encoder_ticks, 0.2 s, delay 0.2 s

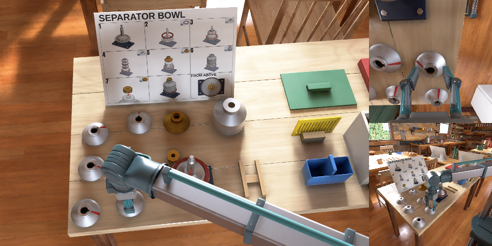R joints 32 84 156 199 0 -84 -32, 733 -435 839, 0 0 -100, 0 100 0, 56. Torso joints 664. Camera 652 -24 1942, -8 -50 -86, -99 11 2
2417,3002,156,199,2045,1094,1679,56,664

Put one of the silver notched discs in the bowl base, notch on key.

2417,2998,156,199,2045,1098,1679,55,664
